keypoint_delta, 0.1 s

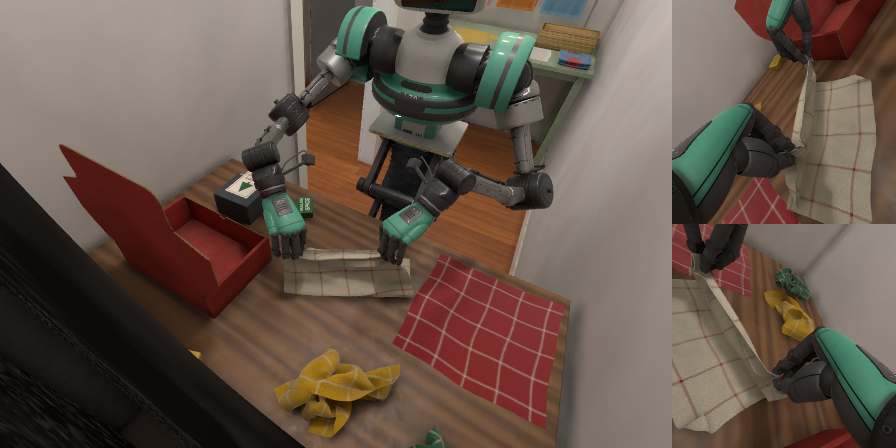R -70 582 501, 6 99 -11, 48 -13 -87, 0, tips 14 40 124, 22 52 126, 4 52 126, -13 47 122, -28 49 109. L 139 581 501, -11 99 -7, 86 13 49, 0, tips 14 -39 125, 22 -51 126, 4 -50 126, -12 -47 122, -28 -49 109. Base. Camera 694, 3 70 71, 100 -4 0

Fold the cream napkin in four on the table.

R501509508494500510497502511t502511496i499492497m500497498r500501500l500500500 L496509510513500506505501503t502486496i498509497m500504498r500500500
